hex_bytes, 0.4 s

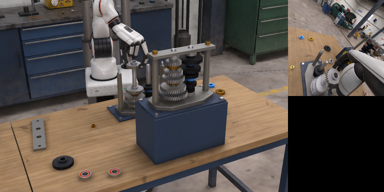R -61 623 1704, 0 100 0, 91 0 -41, 59, tips 22 24 177, 35 104 178, 9 105 178, -14 61 80, -31 60 72. Base. Camera 1676, -1 43 91, 100 2 0

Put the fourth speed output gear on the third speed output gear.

7FB7F886B800800800ACF800800800800800800800800800800800800800800800800800800
